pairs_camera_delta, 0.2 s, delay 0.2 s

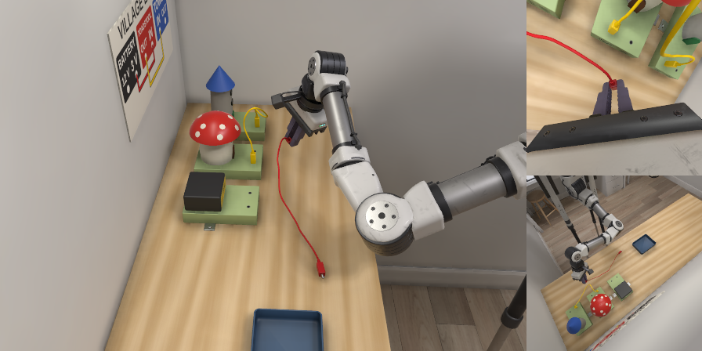R 70 -89 1188, -28 59 76, -53 -75 39, 12. Base. Camera 763, 0 -78 -63

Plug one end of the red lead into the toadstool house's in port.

position x=-22 y=-4 z=+8 rotation rx=-10.4 ry=+1.3 rz=+15.2 grip=-12 | base forward=+0 left=+0 turn_left=+0.0
